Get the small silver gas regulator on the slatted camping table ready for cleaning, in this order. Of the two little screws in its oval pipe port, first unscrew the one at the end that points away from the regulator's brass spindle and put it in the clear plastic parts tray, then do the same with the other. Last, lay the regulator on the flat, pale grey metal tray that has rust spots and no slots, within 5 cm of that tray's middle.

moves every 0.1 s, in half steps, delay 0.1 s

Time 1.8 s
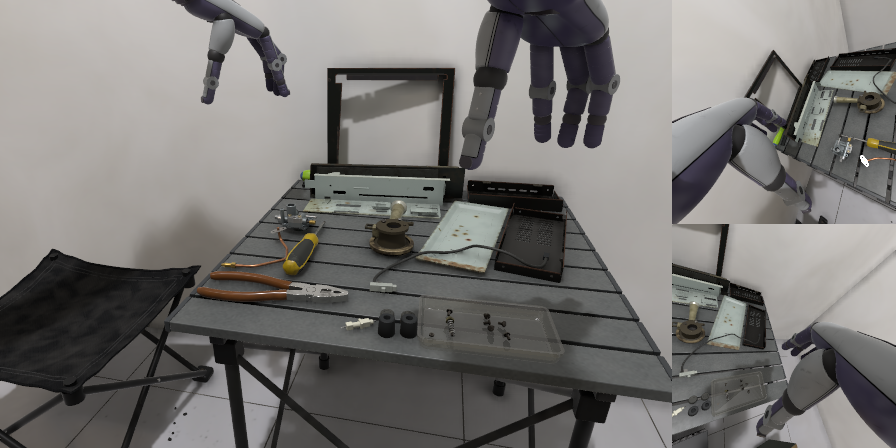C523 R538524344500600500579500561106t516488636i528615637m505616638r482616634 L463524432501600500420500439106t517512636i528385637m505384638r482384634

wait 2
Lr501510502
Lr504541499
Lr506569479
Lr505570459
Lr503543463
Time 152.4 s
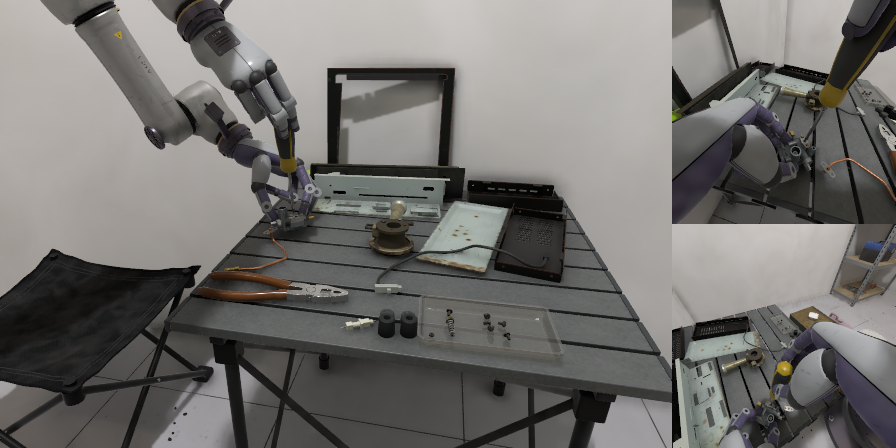C523 R479533410537588530548509413019t513533636i524568638m506568638r489528571 L478574425519579442405500469030t517471636i524427637m505421637r489472570

Li501504499m499516494
R499500499 Li501504499m499516494
R496500496 Li501504499m499516494
R496500496 Li501504499m499517494
Li501504499m499517494
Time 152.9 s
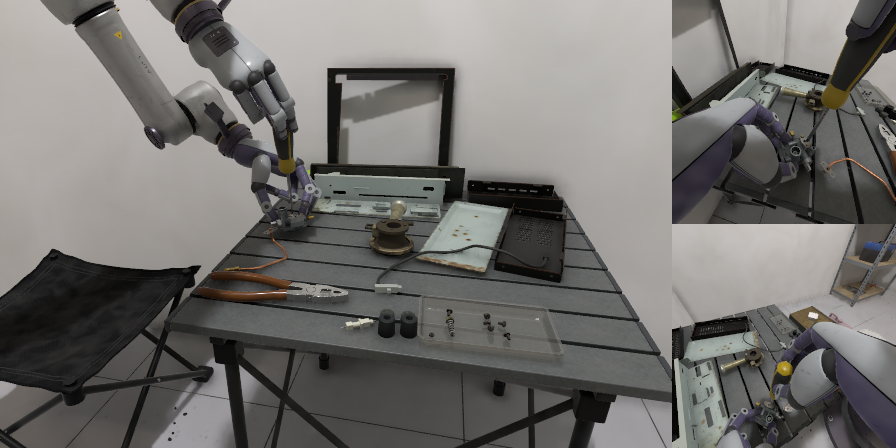C523 R479533410537588530548509413019t513533636i524568638m506568638r489528571 L478574425519579442405500469031t517471636i524427637m506421637r489472570

Li501504499m499517494
Rt504524492m500487494 Li501504499m499517494
Li501504499m499517494
Lt497479494i501504499m499517494
R497502500 Li501504499
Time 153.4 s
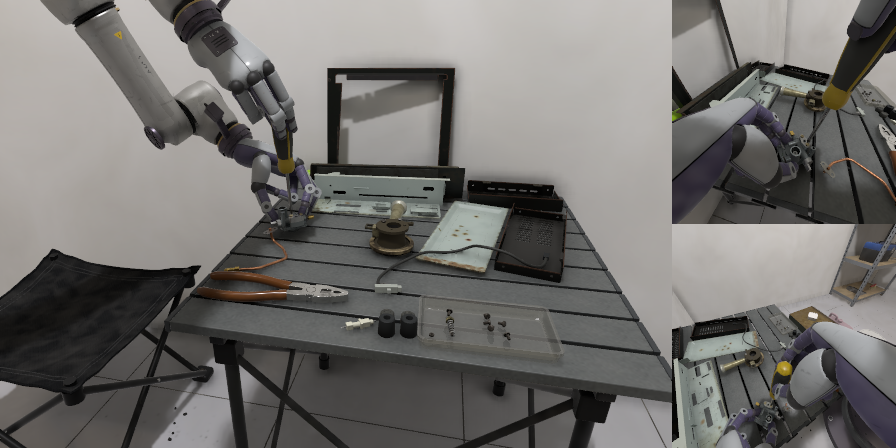C523 R479533410537588530548509413019t514533636i524568638m506568638r489528571 L478574425519579442405500469031t517471636i524427637m505421637r489472570

R497504500 Li501504499m499517493
R499508501 Li501504499m499517493
R500508500 Li501504500m499517494
R500506500 Lt497479494i501505500m499517494
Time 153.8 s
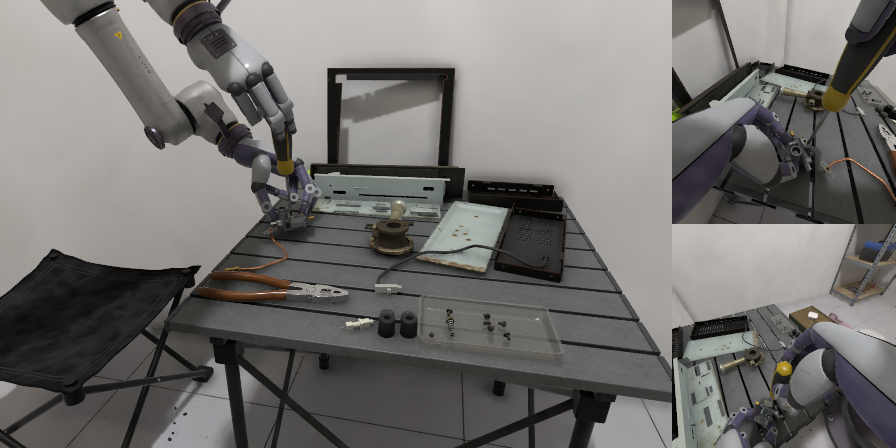C523 R478533410538588530548509413019t514533636i524568638m505568637r489528571 L478574425519579442405500469030t517471636i524427637m505421637r489472570

Li501505499m499517494
Lt497480494i501504499m499517494
Lt496482495i501503499m499516494
R501506499500490500500 Lt496483495i501503499m499515494
R501506499500472497500 Li501503499
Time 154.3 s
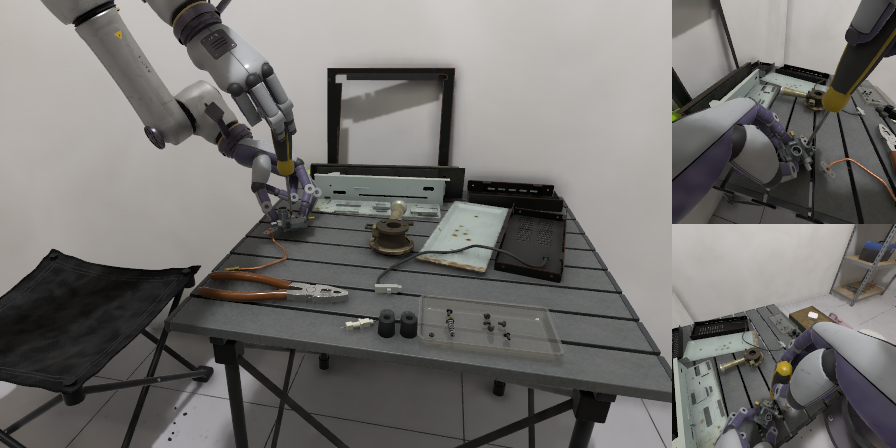C523 R478533410538588530548509413019t514533636i524568638m506568637r489528571 L478574425519579442405500469030t517471636i524427637m506421637r489472570

R503506497500450494500 Li501503500m499515495
R507504496499428493500 Lt496481495i501503499m499516495
R511504498498410491500 Lt496480494i501504499m499516494
R509504498498404489500m500489496 Lt496481495i501504499m499516494
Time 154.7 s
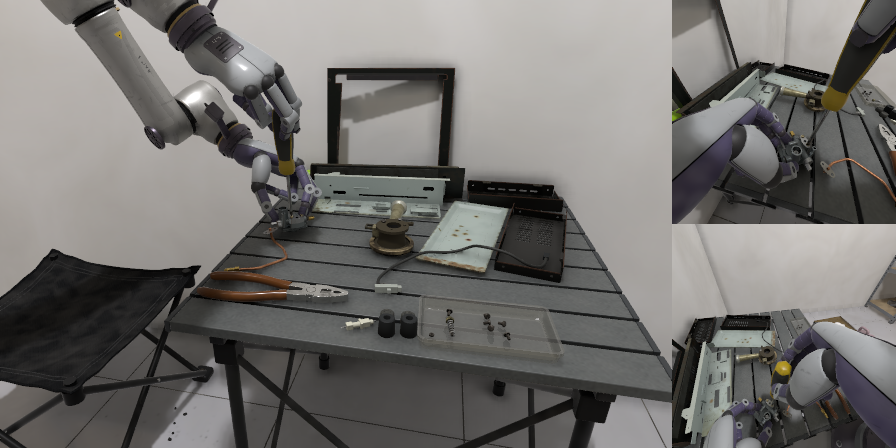C523 R479533409528586542576506435018t515533636i524569638m506567637r489528571 L478574425519579442405500469031t517471636i524427637m505421637r489472570

R507504499498402489500 Li501504499m499516494
R510502502498402491500t500525491m500490496 Li501504499m499516494
R508502503498406491500 Li501504499m499516494
R504504502499408490500 Li501504499m499516494
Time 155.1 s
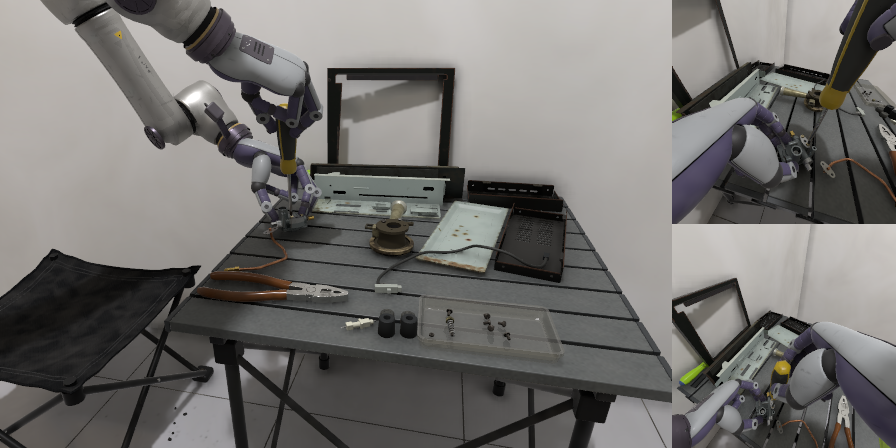C523 R481533410500586551600498503018t516533636i524569638m506566637r489528571 L478574425519579442405500469031t517471636i524427637m505421637r489472570

R504504504499410490500 Li501504499m499516494
R507502507499412493500 Li501504499m499516494
R505502509499414493500t499525491i499487495 Li501504499m499516494
R503502506499424493500 Li501504499m499516494
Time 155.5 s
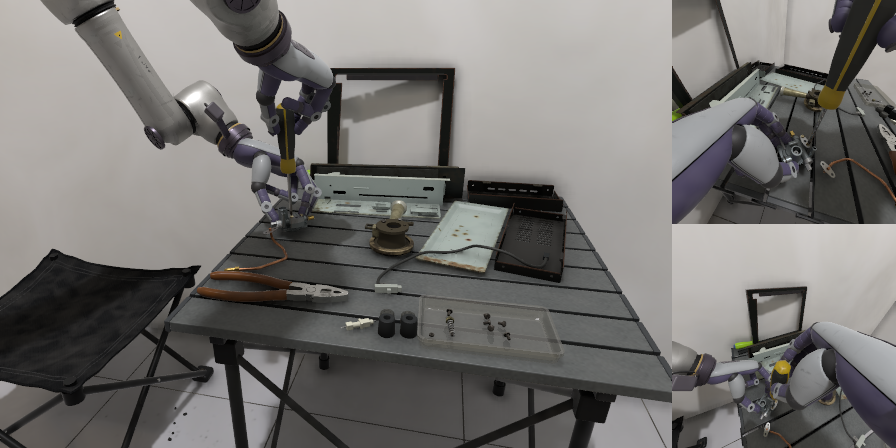C523 R481533411474588540575492565018t516533636i524569638m506566637r489528571 L478574425519579442405500469031t517471636i524427637m506422637r489472570

R503502503500434494500 Lt496480494i501504499m499516494
R501502504500440494500 Li501504499m499516494
R501502504500446494500t498524491 Li501504499m499516494
R500504500502454496500 Li501504499m499516494
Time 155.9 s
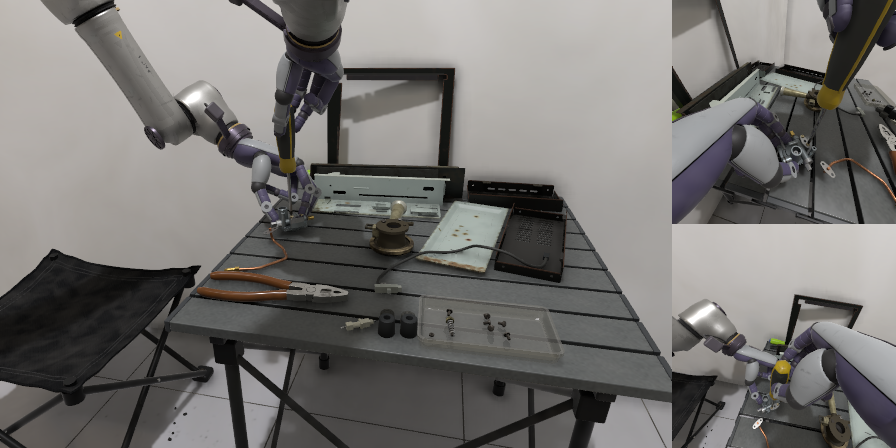C523 R481533412462590522532491594018t516533636i524569638m505566637r489528571 L478574425519579442405500469031t517471636i524427637m505422637r489472570

R500502500503456497500 Lt496479494i501504499m499517494
R500502506500458497500 Li501504499m499517494
R500502506500460497500 Li501504499m499517494
R498502504500462497500 Li501504499m499517494
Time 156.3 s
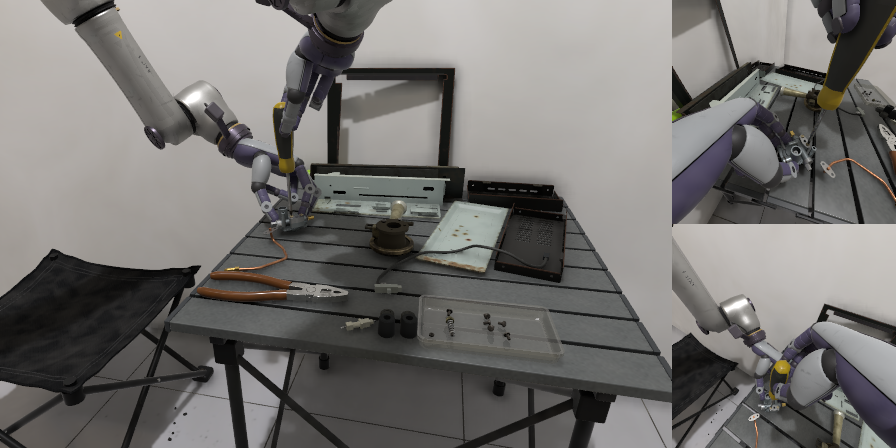C523 R480533413460591509499490600016t514535636i524569638m505565637r489528571 L478574425519579442405500469031t517471636i524427637m506422637r489472570

R500502503501460499500 Li501504499m499516494
R498502504500452497500 Li501504499m499517494
R497502503499446496500 Li501504499m499517494
R497504500499452496500 Li501504499m499517494
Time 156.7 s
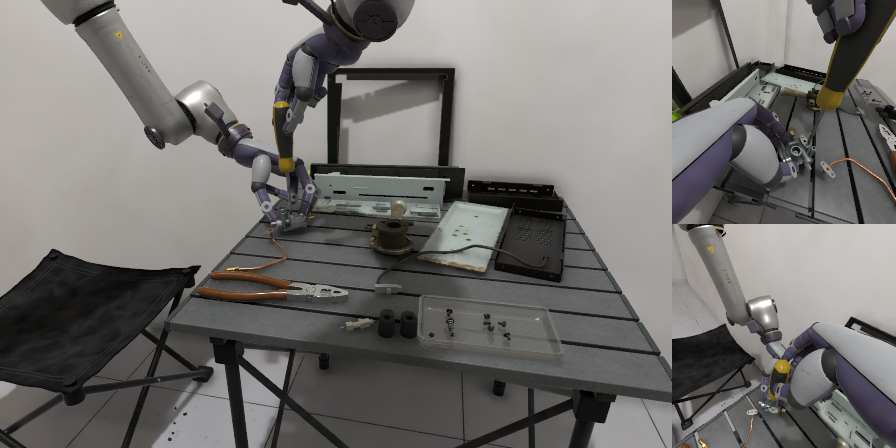C523 R480533413463593496467491594016t513535635i524569638m505566637r489528571 L478574425519579442405500469031t517471636i524427637m505422637r489472570

R497504497500464497500 Li501505499m499517494
R499502499500480500500t501522493i499485496m500492497 Li501505499m499517494
Li501505499m499517494
Li501504499m499517494
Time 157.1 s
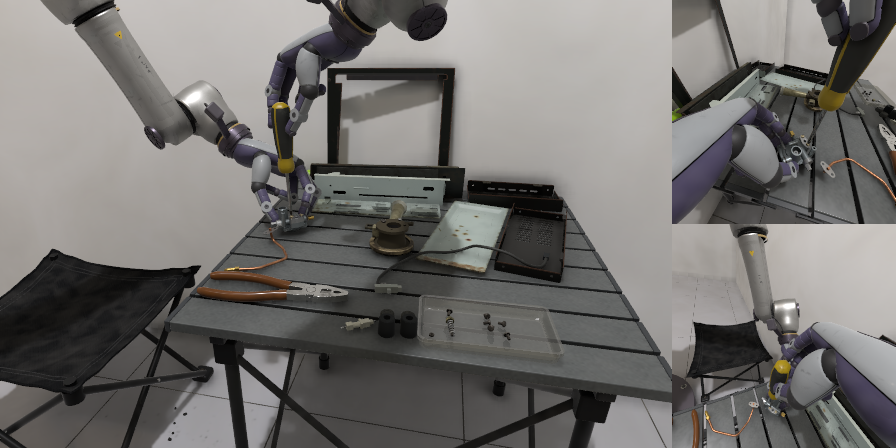C523 R480533412468594486443493581016t513535635i524569638m505566637r489528571 L478574425519579442405500469031t517471636i524427637m505422637r489472570

Li501504499m499517494
R500504500500498500500 Li501504499m499517494
R499504501499492499500 Li501504499m499517494
R499506501499486499500 Li501504499m499517494
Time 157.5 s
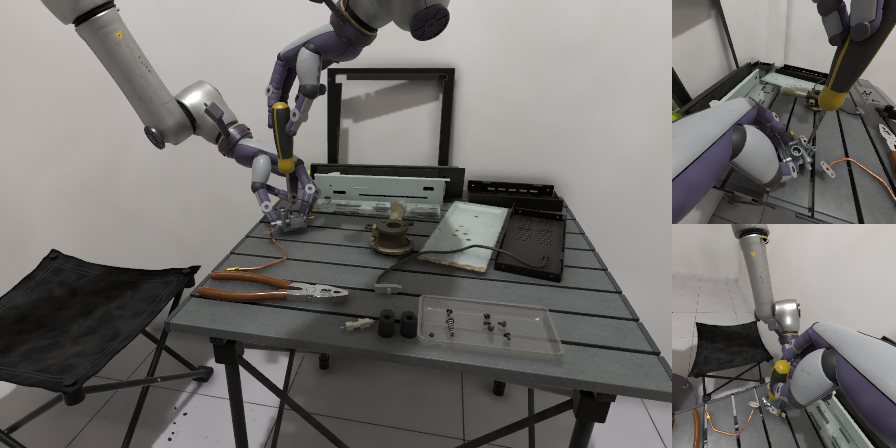C523 R480533412468594485442493581016t513535636i524569639m506566637r489528571 L478574425519579442405500469031t517471636i524427637m505422637r489472570

Li501504499m499517494
R500506500500496500500 Li501504499m499517494
Li501504499m499517494
Li501505499m499517494
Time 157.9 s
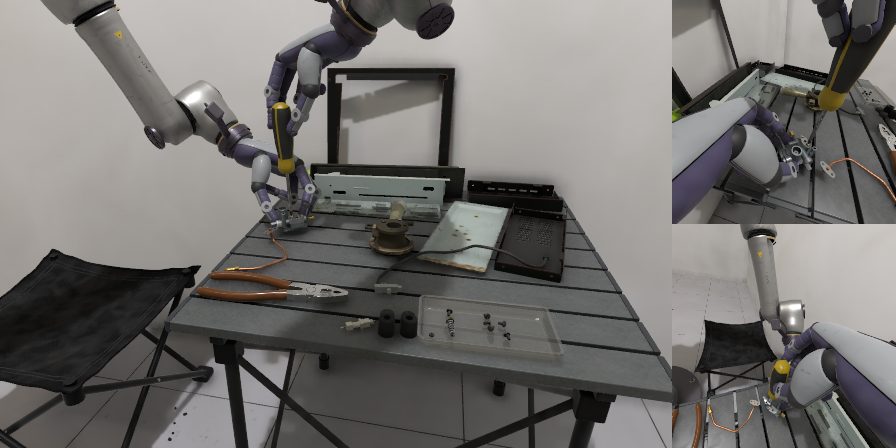C523 R480533412470594483437493577016t513535636i524569639m505566637r489528571 L478574425519579442405500469031t517471636i524427637m505422637r489472570

R499506499 Li501505499m499517494
Li501504499m499517494
R499504499 Li501504499m499517494
R499496501 Li501504499m499517494
R499488501500502500500 Li501504499m499517494
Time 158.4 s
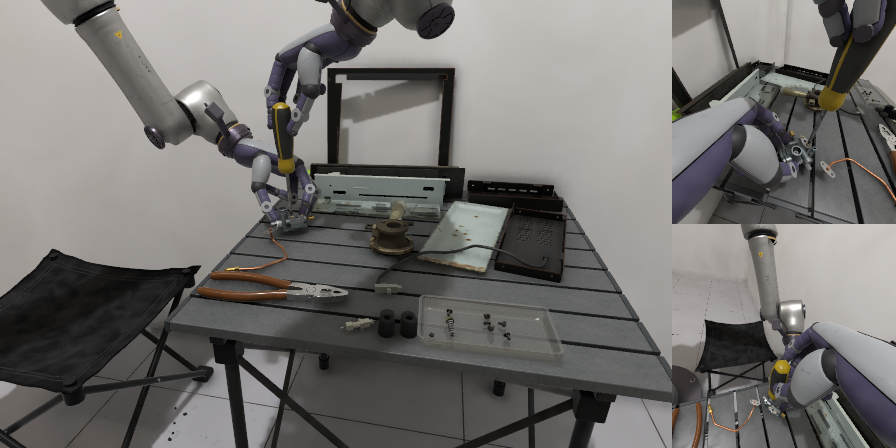C523 R480533412470594483436493577016t513535636i524569639m505566637r489528571 L478574425519579442405500469031t517471636i524427637m505422637r489472570

R500484500501520501500 Li501504499m499517494
R504484502501540504500 Li501504499m499517494
R506488495503548506500 Li501504499m499517494
R503494494503546503500t503522492i499485494 Li501504499m499517494
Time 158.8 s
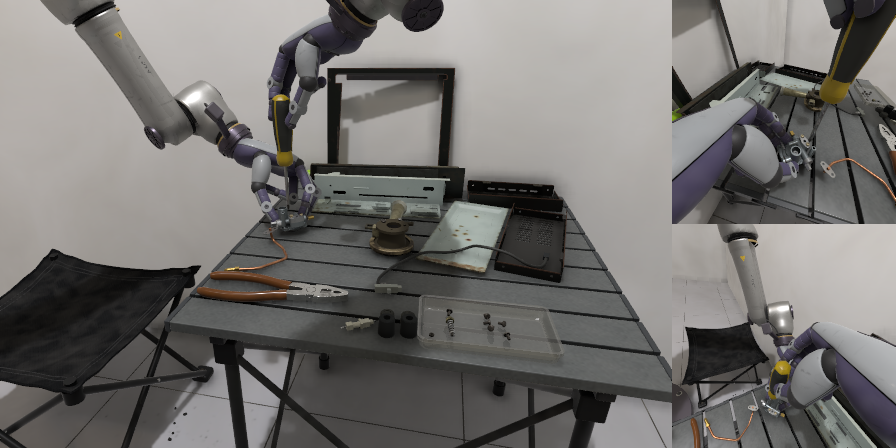C523 R480530413465593490453492588016t512535636i524569638m506566637r489528571 L478574425519579441405500469031t517471636i524427637m505422637r489472570

R505498493503546503500 Li501505500m499517494
R504500496501544504500 Li501505500m499517494
R503502494500540503500 Li501505499m499517494
R499500496499538501500 L499510496t496480494i501504499m499516494
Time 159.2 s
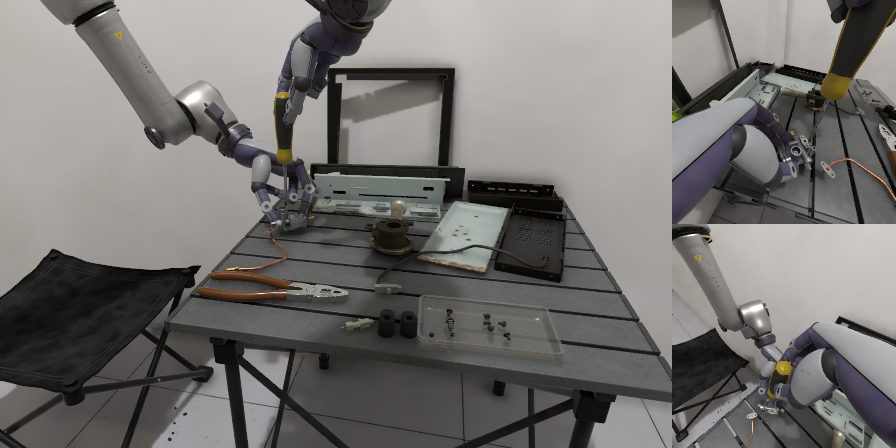C523 R480530412460592504485489598016t512535636i524569638m505566637r489528571 L478574425519579441405500469030t517471636i524427637m506421637r489472570

R499500493500536500500 Lt496482495i501503499m499516495
R499500496500536500500t504522492 Lt495482495i501503499m499515495
R499502499499540501500 Li501503499m499515495
R501500499500544503500 Lt495483495i501503499m499515494
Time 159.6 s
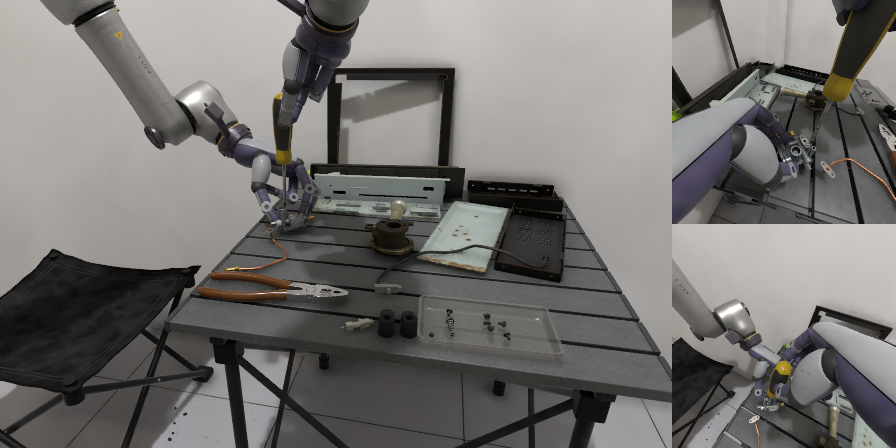C523 R480530412461591515514489598016t512535636i524569638m505566637r489528571 L478574425519579441405500469031t517471636i524427637m505421637r489472570

R499500496501546501500 Lt496482495i501503499m499515494
R496500498500546500500 Lt496481494i501504499m499516494
R497500500500552503500 Lt496479494i501504499m499517494
R499498501498560504500 Lt496478493i501505499
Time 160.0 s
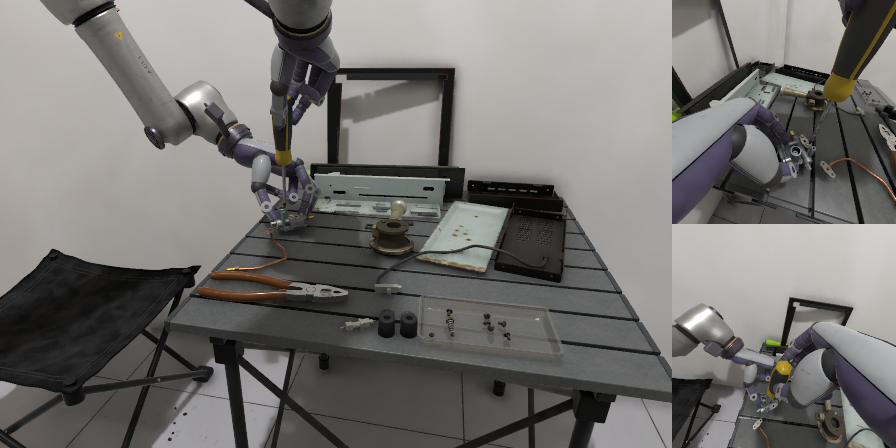C523 R480530411467590528547490588016t513535636i524569638m505566637r489528571 L478574425519579441405500469031t517471636i524427637m506422637r489472570

R497500500498566504500 Li501505499
R494500500498572504500 Li501505499
R494500500498578504500 Li501505499
R493500498500582506500t505522492i499485495 Li501505499
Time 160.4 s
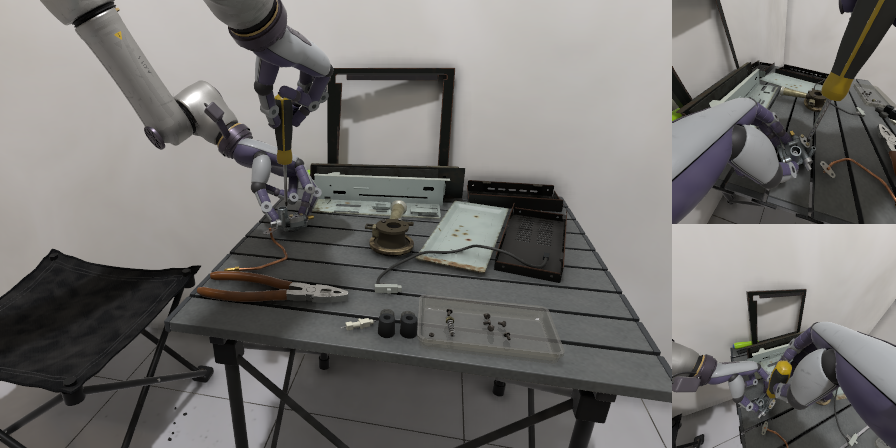C523 R480530411481589541585494553016t513535636i524569638m506566637r489528571 L478574425519579441405500469030t517471636i524427637m506421637r489472570

R493500498500584506500 Li501505499m499517494
R493500501498588507500 Li501505499m499517494
R494500503498594510500 Lt496479494i501505499m499517494
R493500504498598510500 Li501505499m499517494
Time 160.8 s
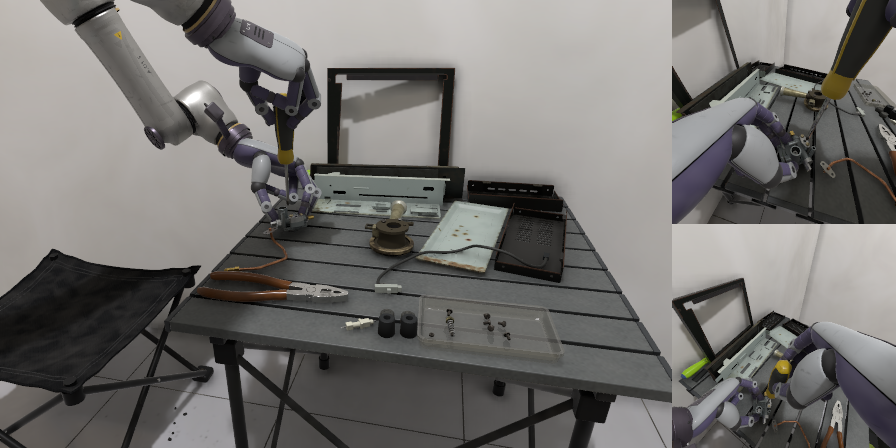C523 R480530410505589546599499490016t514535636i524569638m505565637r489528571 L478574425519579441405500469030t517471636i524427637m505421637r489472570

R490500507498600510500 Li501505499m499517494
R494500508498596513500 Li501505499m499517494
R496500504499576511500 Li501504499m499517494
R499500501500550508500 Li501504499m499517494
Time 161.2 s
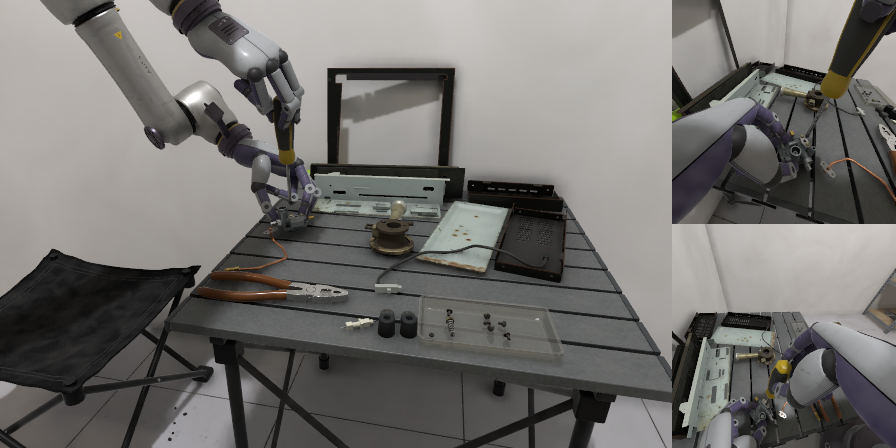C523 R479530410527591532568506427016t514535636i524569638m505565637r489528571 L478574425519579442405500469030t517471636i524427637m506421637r489472570

R501504501500524506500 Lt496480494i501504499m499517494
R504508502500508503500t502522492m500494497 Li501504499m499517494
R501510501 Li501504499
R500510500 Lt496479494i501504499m499517493
